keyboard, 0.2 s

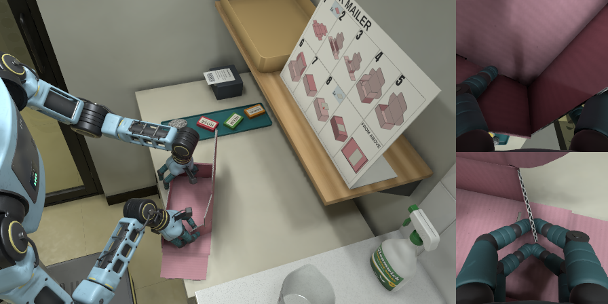R -51 1077 544, 59 80 12, 19 0 -98, 0, tips 18 -7 129, 19 6 130, -19 5 129, -19 -5 129. L -114 1076 754, -18 98 12, -83 -8 -55, 79, tips 19 45 131, 19 -50 131, -19 -49 130, -19 46 131. Base. Camera 1906, 4 78 63, 100 -6 0

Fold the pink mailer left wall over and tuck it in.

R> r1 L> f2 z15 index 0 1 0 middle 0 1 1
